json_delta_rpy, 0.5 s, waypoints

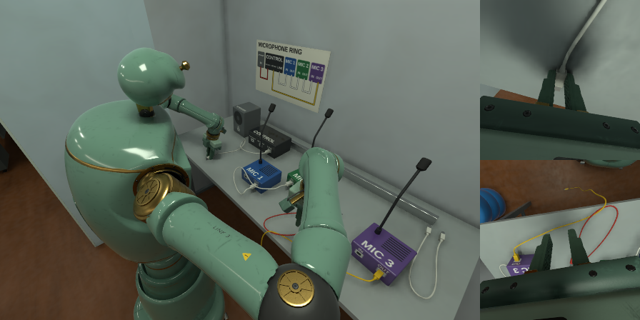R 407 -324 999, 0 0 -100, -32 95 0, 27. L 325 354 816, -20 8 -98, 24 -96 -13, 16. Base. Camera 104 -593 1507, 31 74 -60, 92 -40 -2

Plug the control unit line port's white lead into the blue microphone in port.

{"right": {"position": {"x": 0.6, "y": 0.2, "z": -0.2}, "rotation": {"roll": -0.1, "pitch": 0.0, "yaw": 0.0}}, "left": {"position": {"x": -1.2, "y": 2.4, "z": -4.1}, "rotation": {"roll": -7.2, "pitch": -2.2, "yaw": 0.1}, "grip": 0.07}}
